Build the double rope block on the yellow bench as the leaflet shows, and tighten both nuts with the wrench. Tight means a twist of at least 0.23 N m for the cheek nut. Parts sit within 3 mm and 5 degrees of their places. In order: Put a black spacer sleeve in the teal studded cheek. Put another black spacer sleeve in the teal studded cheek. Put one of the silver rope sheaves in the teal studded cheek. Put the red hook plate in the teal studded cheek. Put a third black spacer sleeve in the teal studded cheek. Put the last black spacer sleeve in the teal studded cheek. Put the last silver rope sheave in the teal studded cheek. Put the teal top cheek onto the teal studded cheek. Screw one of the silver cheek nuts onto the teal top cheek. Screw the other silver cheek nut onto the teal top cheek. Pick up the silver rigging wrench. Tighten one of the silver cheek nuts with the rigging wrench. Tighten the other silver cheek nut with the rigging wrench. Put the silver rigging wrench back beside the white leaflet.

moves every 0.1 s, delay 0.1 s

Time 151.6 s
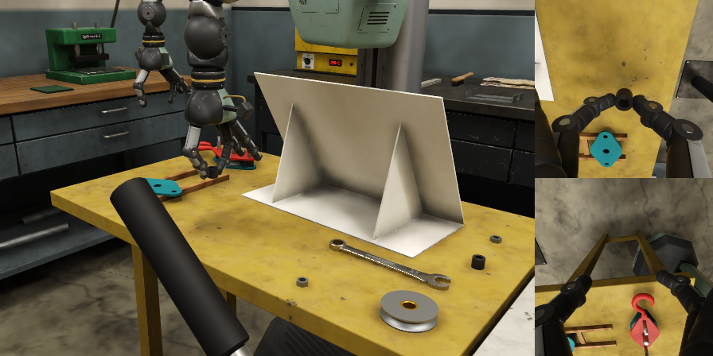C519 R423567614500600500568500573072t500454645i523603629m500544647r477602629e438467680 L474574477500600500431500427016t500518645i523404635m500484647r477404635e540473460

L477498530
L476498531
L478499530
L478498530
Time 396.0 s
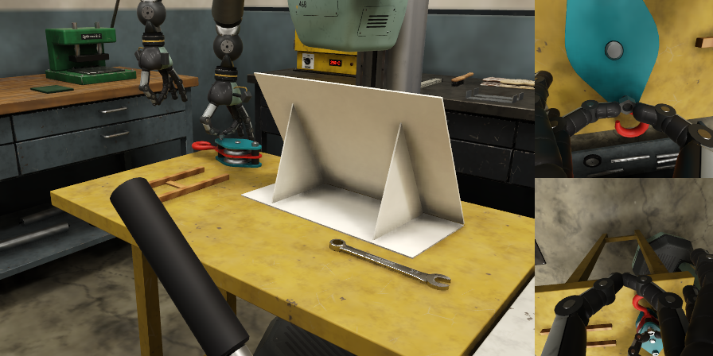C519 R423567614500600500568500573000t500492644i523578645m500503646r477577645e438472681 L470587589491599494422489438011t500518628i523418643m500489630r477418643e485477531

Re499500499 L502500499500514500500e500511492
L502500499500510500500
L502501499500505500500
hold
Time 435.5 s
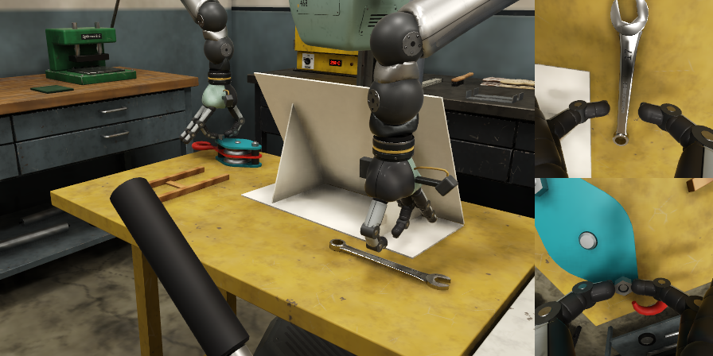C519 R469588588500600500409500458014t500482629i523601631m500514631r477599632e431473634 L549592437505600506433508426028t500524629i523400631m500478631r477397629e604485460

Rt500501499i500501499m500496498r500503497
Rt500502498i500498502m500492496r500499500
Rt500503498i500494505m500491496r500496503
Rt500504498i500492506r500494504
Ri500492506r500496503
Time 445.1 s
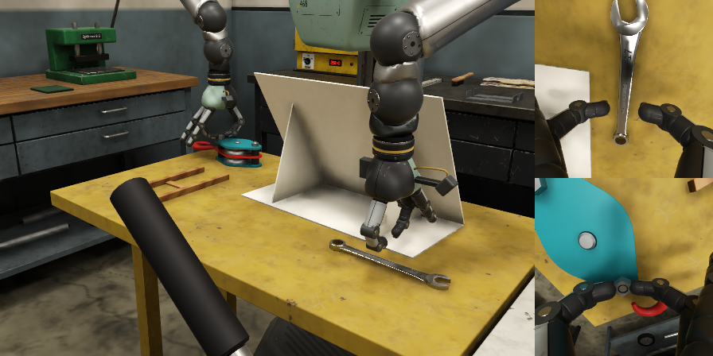C519 R469589588500600500409500457012t500483628i523592638m500513630r477596635e431472634 L549592437505600506433508426028t500524629i523400631m500478631r477397629e604485460

R501499502500506500500i500495503r500493505
R501499501499513500500i500495503r500494504
R501499501499521500500i500495503r500494503
R501499502500527500500
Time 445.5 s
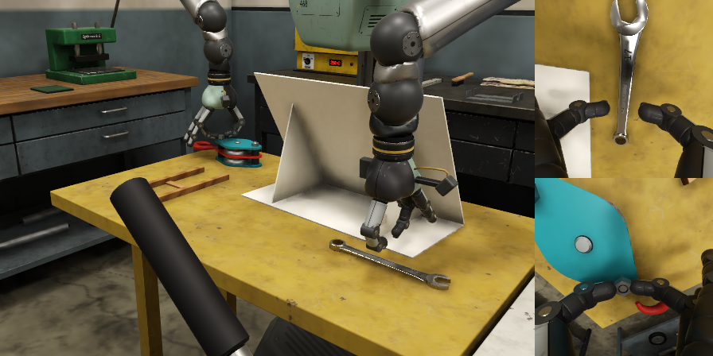C519 R469589588500600499404500471012t500483629i523586641m500513630r477588640e431473634 L549592437505600506433508426028t500524629i523400631m500478631r477397629e604485460

R501499502500529500500
R501500501500530500500i500498501r500495502
R501500501500530500500r500494503e500502499
R501499501500529500500
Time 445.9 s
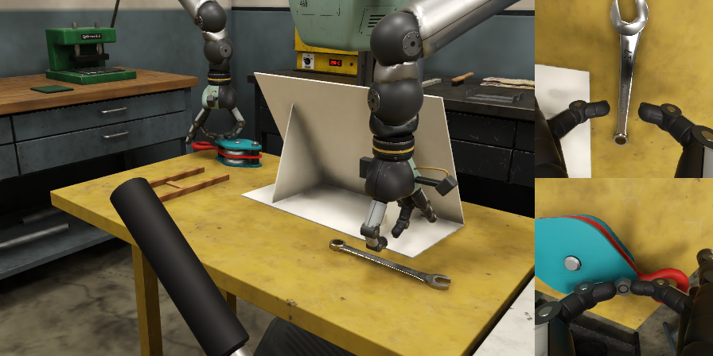C519 R469589588500600499401500515012t500483628i523583643m500514630r477582643e431475636 L549592437505600506433508426028t500524629i523400631m500478631r477397629e604485460

R501499501500529500500i500498501r500496502
R500500501500529500500
R501499501500530500500
R501499501500529500500
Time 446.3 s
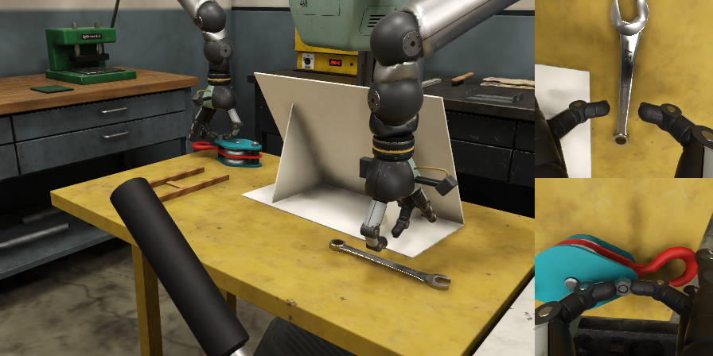C519 R469589588500600500418501557012t500483628i523582644m500513630r477578645e430477636 L549592437505600506433508426028t500524629i523400631m500478631r477397629e604485460

R501499501500529500500
R501499501500529501500
R501499501499529501500e500502500
R501499501499529500500
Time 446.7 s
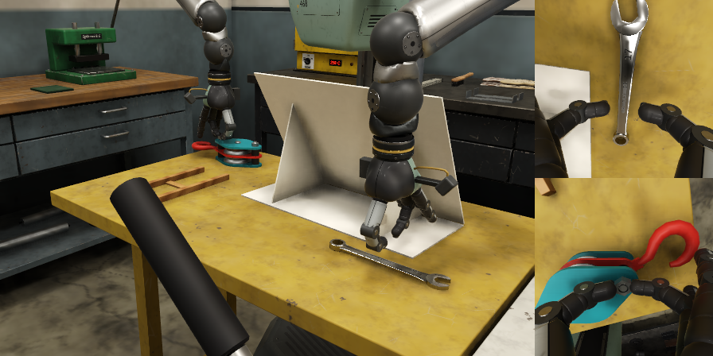C519 R469589588500600500451500587012t500483628i523581644m500514631r477578645e430479637 L549592437505600506433508426028t500524629i523400631m500478631r477397629e604485460

R501499501500529500500
R501500501500530500500
R501500501500530500500
R500499501500530500500
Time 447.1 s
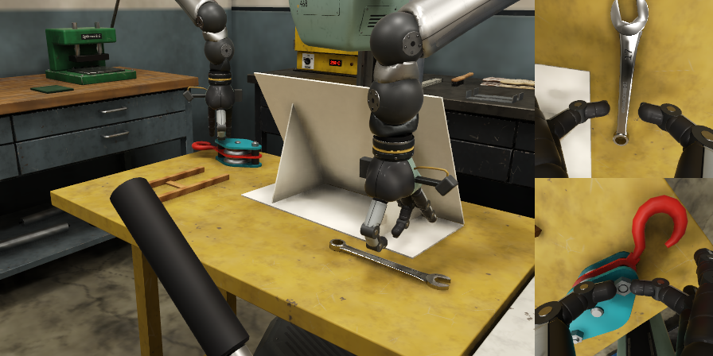C519 R470589588500600499494501600012t500483628i523581644m500514631r477578645e430481638 L549592437505600506433508426028t500524629i523400631m500478631r477397629e604485460

R500499501500529500500
R501499500500529500500e499502499
R500499500500530500500
R500499500499530500500
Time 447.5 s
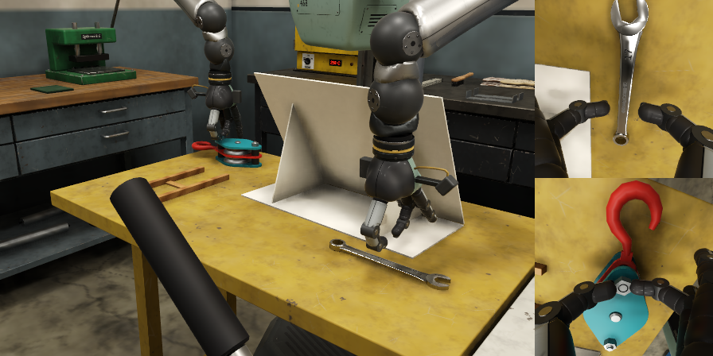C519 R470589588500600500538500592012t500483628i523581644m500514631r477578645e430482639 L549592437505600506433508426028t500524629i523400631m500478631r477397629e604485460

R500499501499529500500t500503499i500499500m500492496
R500499501500529500500e500502500
R500499501500530500500
R500499501500529500500i500498501
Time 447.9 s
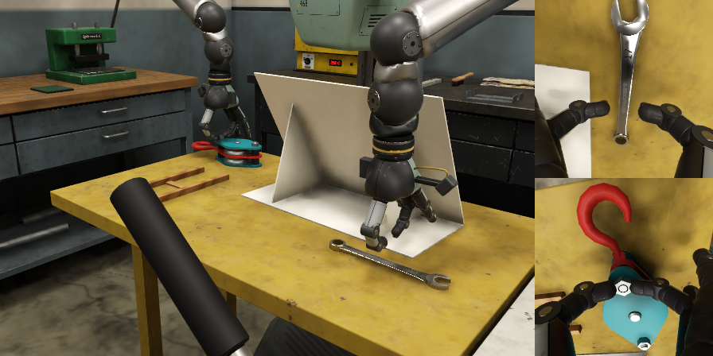C519 R470589588500600500575501566012t500483629i523580644m500513631r477578645e430484640 L549592437505600506433508426028t500524629i523400631m500478631r477397629e603485460

R500499501500523500500
R500499501500516500500
R500499501500509500500
hold
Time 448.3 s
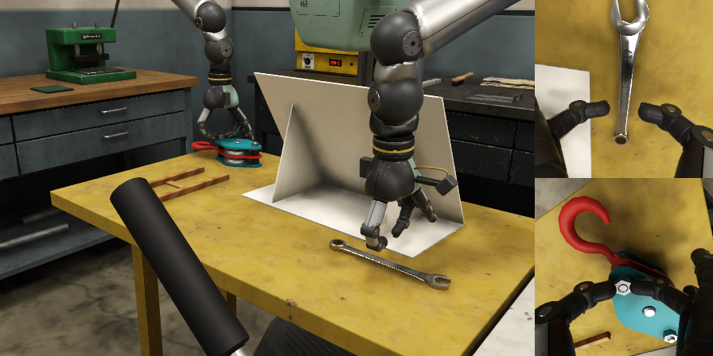C519 R470588588500600500592501540012t500483629i523578645m500513631r477578645e430485641 L549592437505600506433508426028t500524629i523400631m500478631r477397629e604486460

hold
Rt500502499m500494497
Rt500501500m500498499
Rt500499500m500501500
hold
Rt500499500
Rt500498500m500500499
Rt500496500m500503500
R500500501t500493500i500508496m500508499r500508496
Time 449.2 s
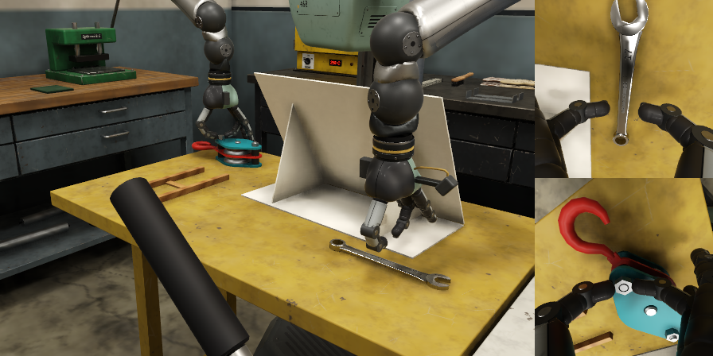C519 R470588588500600500592501539016t500482629i523578645m500516631r477578645e430485641 L549592437505600506433508426028t500524629i523400631m500478631r477397629e604486460

Rt500495500i500514492r500516491
Ri500517489m500505500r500517490
Ri500516489m500501500r500515490
Ri500512491r500511492
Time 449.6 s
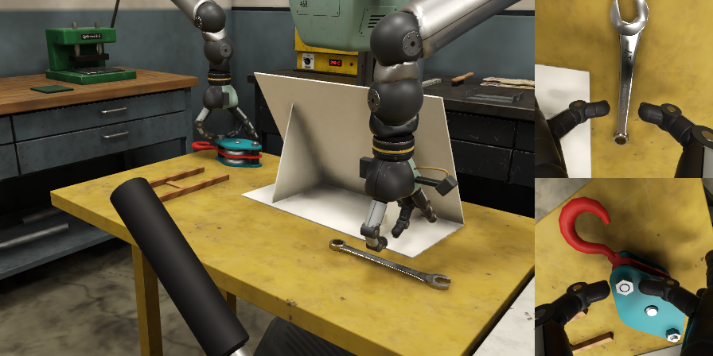C519 R470588588500600500592501539028t500477629i523592637m500523631r477592637e430486641 L549592437505600506433508426028t500524629i523400631m500478631r477397629e604486460

R501499501500498500500r500508494
R501499502500489500500i500504497
R501499502500477500500r500502498e500494497
R500500502500464500500
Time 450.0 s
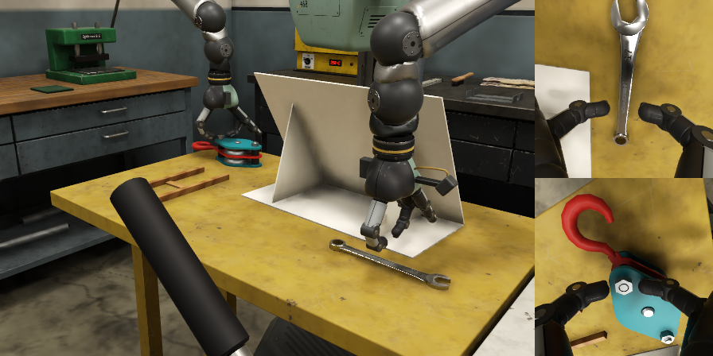C519 R470588588500600500587500550028t500476629i523602630m500522631r477602630e430485641 L549592437505600506433508426028t500524629i523400631m500478631r477397629e604486460

R500500501500454500500
R501499501500450500500i500501499r500502498
R500499501500449501500r500503497e500492496
R500499501499448500500
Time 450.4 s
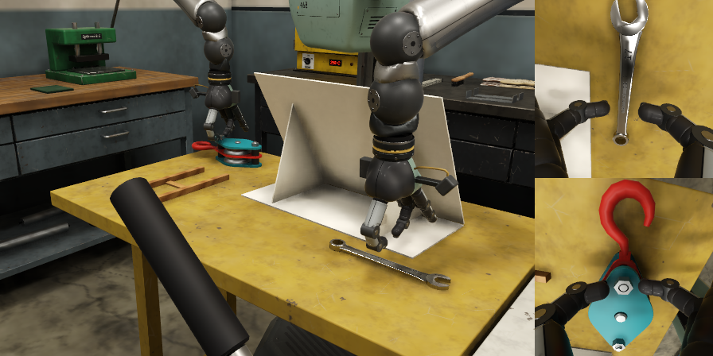C519 R470588588500600500534500594028t500476629i523602630m500522631r477600631e430483639 L549592437505600506433508426028t500524629i523400631m500478631r477397629e604486460

R501500501500449500500e500492497
R500500502500448500500
R500499501500448500500
R501500501500448500500e501492494
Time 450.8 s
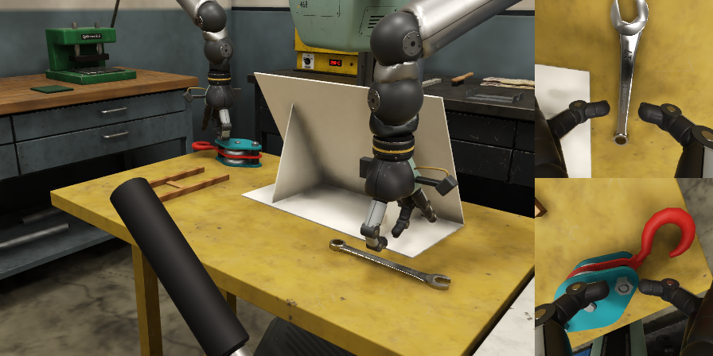C519 R469588588500600500457500590028t500476629i523602630m500522631r477600631e430479638 L549592437505600506433508426028t500524629i523400631m500478631r477397629e604486460

R501500501500448500500
R500499501499449500500
R501499502500448500500
R501499502500449501500e501491493
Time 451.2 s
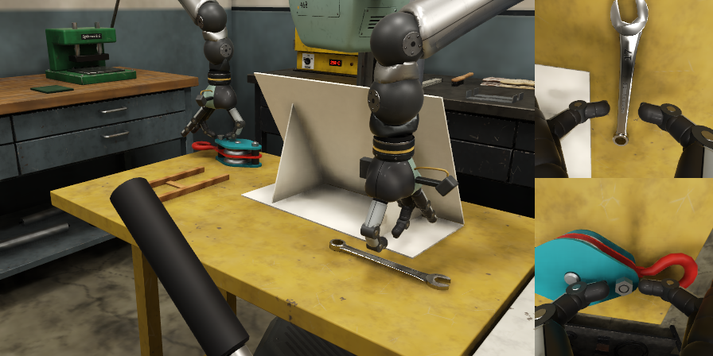C519 R469589588500600499405500532028t500476629i523602630m500522631r477600631e430476636 L549592437505600506433508426028t500524629i523400631m500478631r477397629e604486460

R500500501500451500500
R500500501500459500500
R500500502500471500500
R500499502500485500500
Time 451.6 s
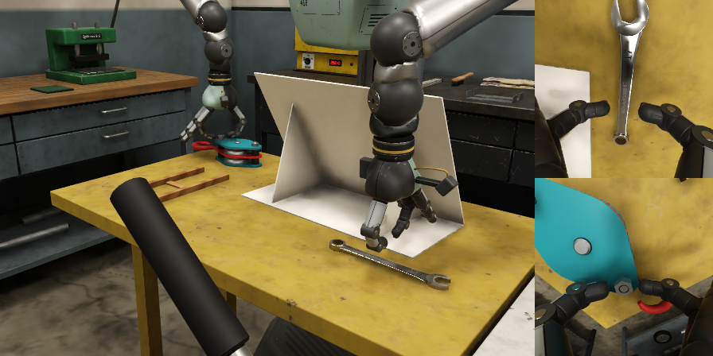C519 R469589588500600500406500466028t500476629i523602630m500522631r477600631e431473634 L549592437506600506433508426028t500524629i523400631m500478631r477397629e603485460

R500499501
hold
hold
R501500501499499500500
R501500501499498500500t500502500i500501499m500498500r500502498
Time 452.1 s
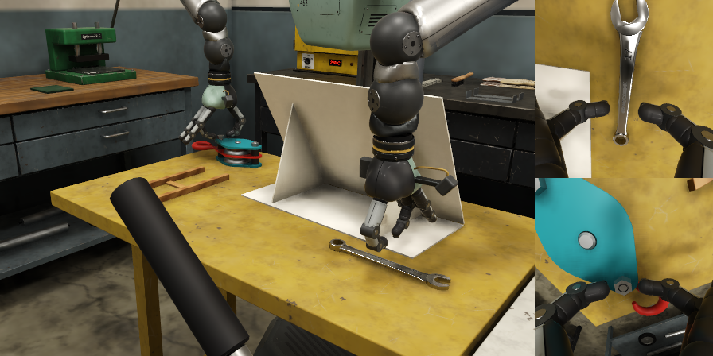C519 R469589588500600500409500458028t500476629i523602630m500522631r477600631e431473634 L549592437505600506433508426028t500524629i523400631m500478631r477397629e603485460

Rt500505500m500495500
hold
Rt500504500m500495500
Rt500503500m500495500
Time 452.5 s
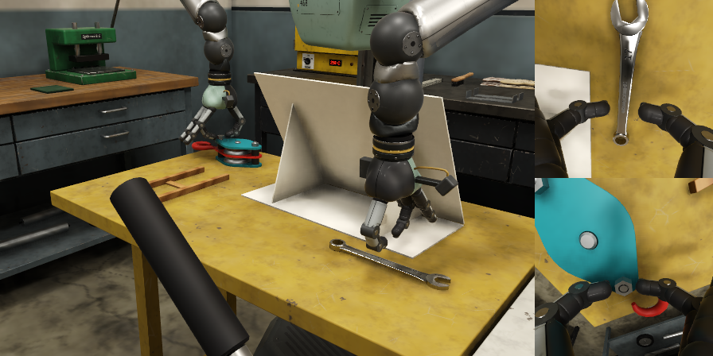C519 R469589588500600499410500457022t500479629i523601631m500519631r477600632e431473634 L549592437505600506433508426028t500524629i523400631m500478631r477397629e603485460

Rt500503500m500495500
Rt500503500m500495500
Rt500504500m500501500
Rt500499499m500499499
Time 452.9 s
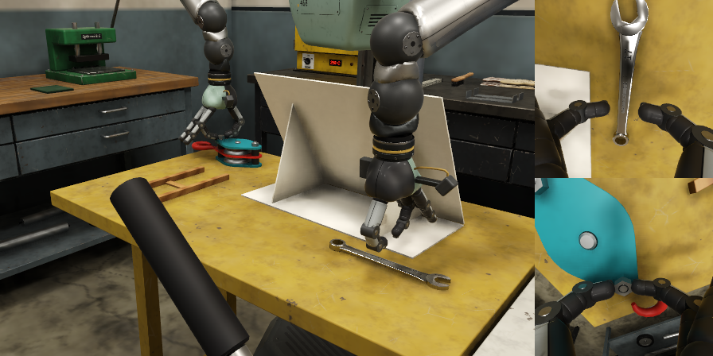C519 R469589588500600499410500457014t500482629i523601631m500514631r477600632e431473634 L549592437505600506433508426028t500524629i523400631m500478631r477397629e603485460

Rt500501498i500501499m500496497r500502498
Rt500502497i500498502m500492496r500499501
Rt500503498i500494505m500492496r500495504
Rt500504498i500492506m500492497r500493505
Ri500492506r500493505
Ri500494504r500493505
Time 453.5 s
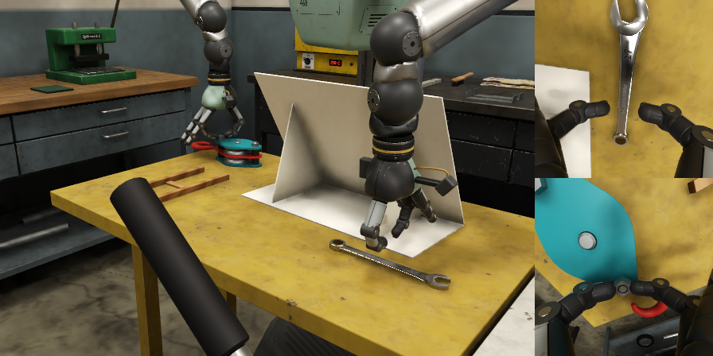C519 R469589588500600499410500457012t500483628i523596635m500513630r477595636e431473634 L549592437506600506433508426028t500524629i523400631m500478631r477397629e603485460

R501499502500501500500i500493504r500493504
R501499502500506500500i500494504r500494504
R501499501500513500500i500494504
R501499501500521500500i500494503r500496502
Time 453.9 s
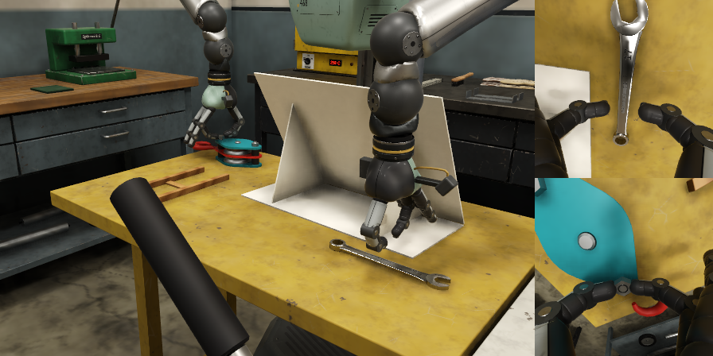C519 R469589588500600499408500460012t500483628i523587640m500513630r477587641e431473634 L549592437505600506433508426028t500524629i523400631m500478631r477397629e604485460

R501499502500527500500i500497501r500498501e500502500
R501499501500529500500
R501499501500529500500i500497501r500498501
R501499501500530500500i500495502
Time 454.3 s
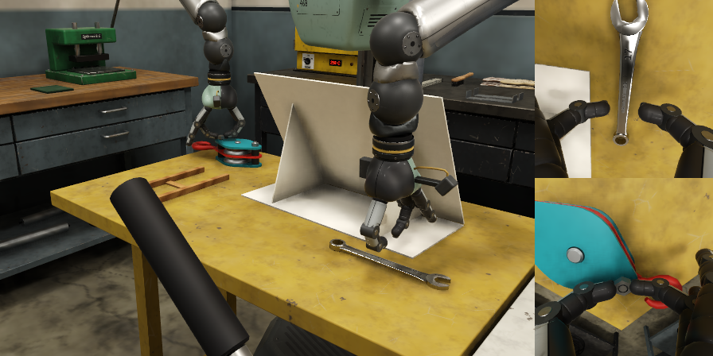C519 R469589588500600500400500497012t500483628i523583643m500513631r477584643e431474635 L549592437505600506433508426028t500524629i523400631m500478631r477397629e604485460

R501499501500529500500
R501499501499529500500
R501499501499529500500e500502501
R501499501500529500500
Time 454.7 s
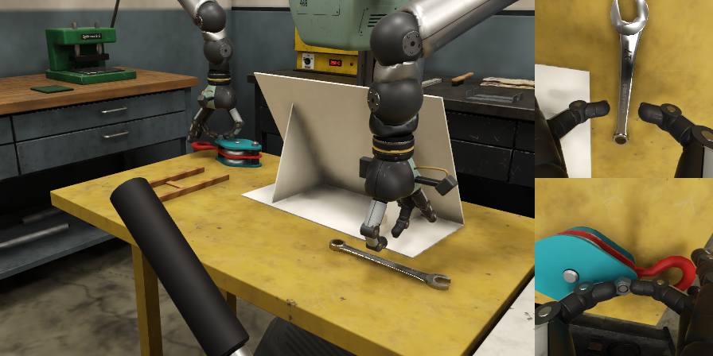C519 R469589588500600499409501541012t500483628i523578645m500513631r477582644e430477637 L549592437505600506433508426028t500524629i523400631m500478631r477397629e604485460

R501499501500530500500
R501499501500530500500
R501499501500529500500
R500499501500529500500
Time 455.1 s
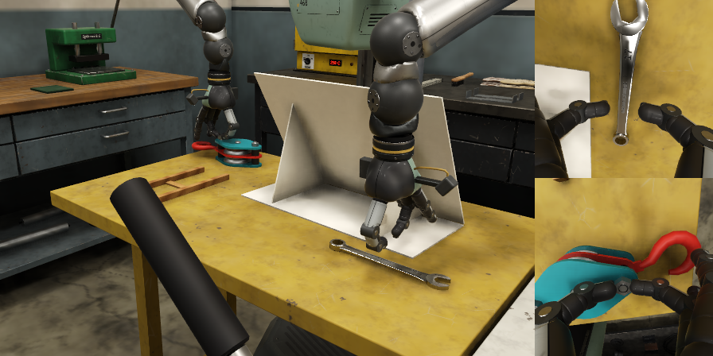C519 R469589588500600499436501577012t500483628i523578645m500513631r477582644e430478637 L549592437506600506433508426028t500524629i523400631m500478631r477397629e603485460

R500499501500529501500
R501499501500529501500
R501499501500529500500e500501500 Le498501499
R501499500499530500500
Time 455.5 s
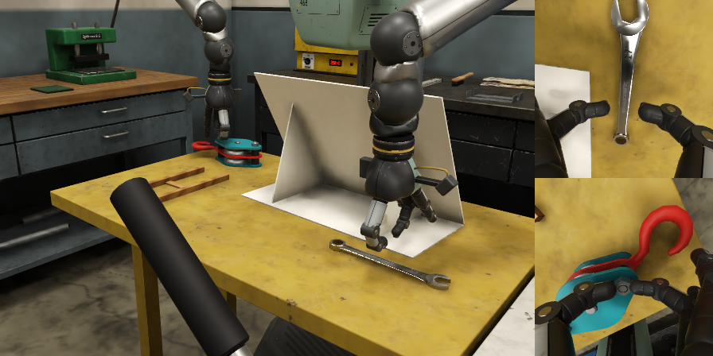C519 R469589588499600500476500597012t500483628i523578645m500513631r477582644e430481638 L549592437505600506433508426028t500524629i523400631m500478631r477397629e603485460

R501499500499530500500
R501499500500529500500
R501499500500529500500t500503499m500492495r500498500
R501499500500530500500
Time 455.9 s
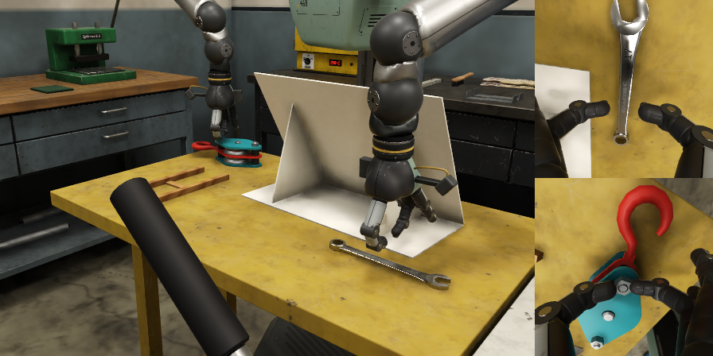C519 R470589588500600499521501598012t500483628i523578645m500513631r477582644e430482639 L549592437505600506433508426028t500524629i523400631m500478631r477397629e604485460

R500499501500530500500r500498501e500501500
R500499501500529500500r500498501
R500499501500529500500
R500499501500529500500
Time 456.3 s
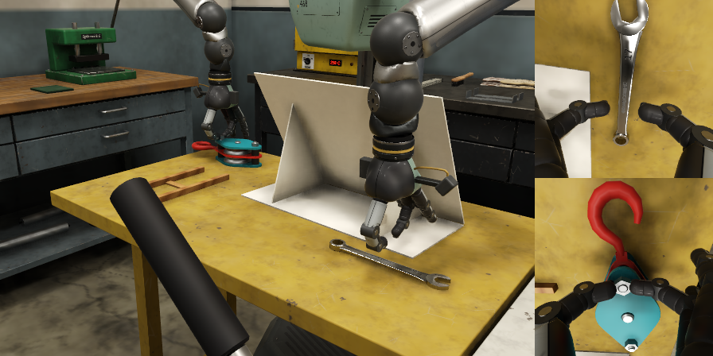C519 R470589588500600500562501578012t500483629i523578645m500513631r477579644e430483640 L549592437505600506433508426028t500524629i523400631m500478631r477397629e604485460

R500499501500528500500
R500499501500523500500
R500499501500517500500
R500499501500509500500
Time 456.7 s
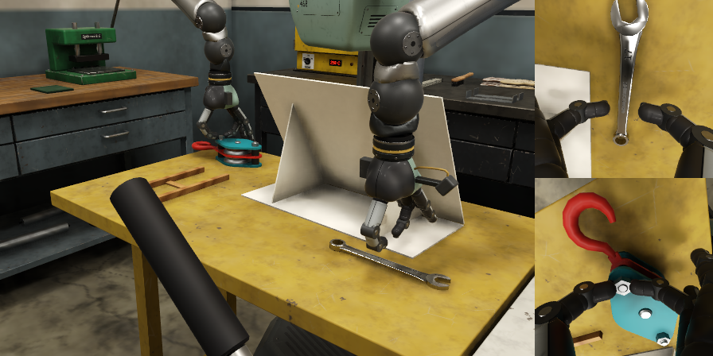C519 R470589588500600500588500547012t500483629i523578645m500513630r477578645e430485641 L549592437505600506433508426028t500524629i523400631m500478631r477397629e604485460

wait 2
Rt500502499m500494497
Rt500501500m500498499
Rt500499500m500501500
hold
Rt500499500
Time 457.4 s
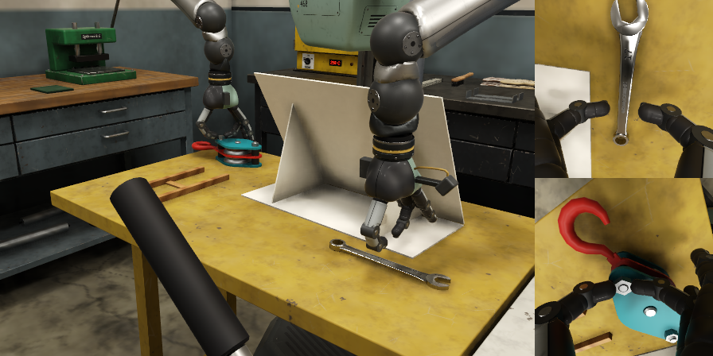C519 R470588588500600500592500540015t500482629i523578645m500515631r477578645e430486641 L549592437505600506433508426028t500524629i523400631m500478631r477397629e604485460

Rt500498500m500500499
Rt500496500m500503499
Rt500493500i500508496m500508499r500508496
Rt500495500i500514492r500515491
Ri500514492m500505500r500517490
Ri500513492m500501500r500516490
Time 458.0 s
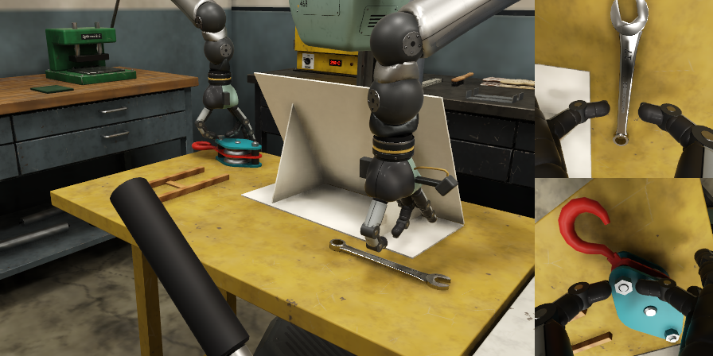C519 R470588588500600500592500540026t500477629i523584642m500521630r477584642e430486641 L549592437505600506433508426028t500524629i523400631m500478631r477397629e604485460

Ri500510493r500511492
R500499501499498500500i500509494r500507494
R500499501500489500500i500507495
R500500502500478500500r500503498e500494497
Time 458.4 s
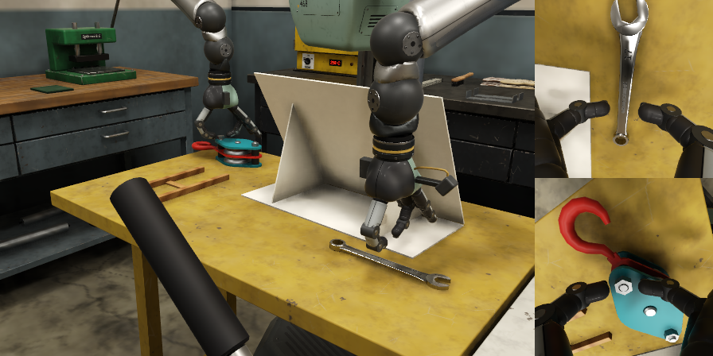C519 R470588588500600500591500541028t500476628i523598633m500522630r477600631e430486641 L549592437505600506433508426028t500524629i523400631m500478631r477397629e604485460

R500500501500464500500
R501499501500454501500i500501499
R501499501500450501500
R501500501500448500500e500493496
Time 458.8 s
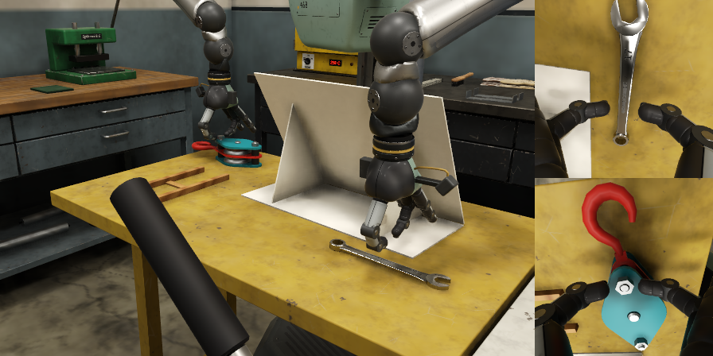C519 R470588588499600500560501580028t500476629i523601631m500522630r477603629e430483640 L549592437505600506433508426028t500524629i523400631m500478631r477397629e604486460

R500500501500448500500
R500499501500449500500
R500500502500449500500
R501499502500448500500e501491496
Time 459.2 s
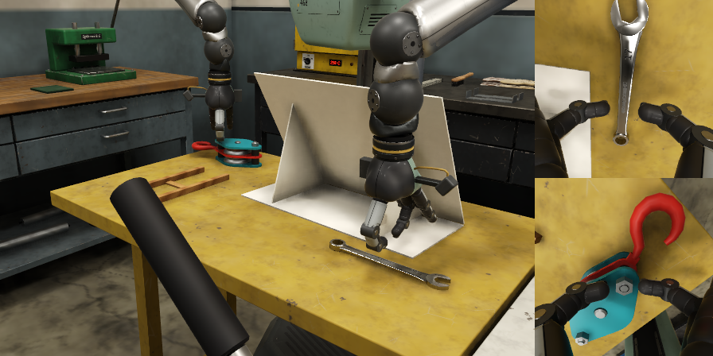C519 R469589588500600500485500599028t500476629i523601631m500522630r477603629e430480638 L549592437506600506433508426028t500524629i523400631m500478631r477397629e603485460

R501499502500448500500 Le498502499
R500499501500449500500
R500499501499450500500
R501501502500448500500
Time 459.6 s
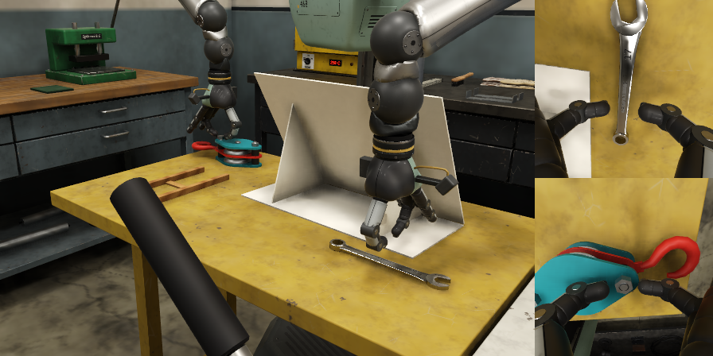C519 R469588588500600500419500559028t500476629i523601631m500522630r477603629e430476636 L549592437505600506433508426028t500524629i523400631m500478631r477397629e604485460

R500499501500448500500
R500499501500451500500e502491494
R501499501500460500500
R501499501500471500500
